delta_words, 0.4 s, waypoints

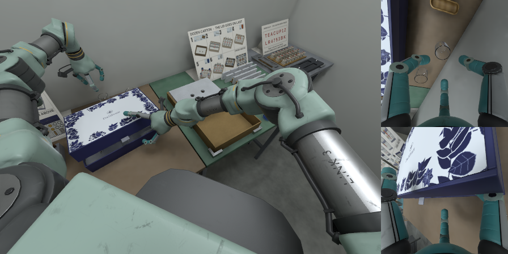R -193 509 378, -78 60 16, 59 80 -13, 116, tips 0 -99 138, 40 28 147, -44 26 147. L -473 456 618, -9 99 14, -99 -10 3, 65, tips 0 40 146, 35 -20 146, -35 -21 146. Base. Head 22 52. Camera 603, 0 80 61, 100 0 0

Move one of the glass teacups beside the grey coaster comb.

R right 0 tipaway 0t500500500i500500500m500500500 L left 1 down 43 away 3 tipaway 0 open 1t500500500i500500500m500500500 B500500500 E501500
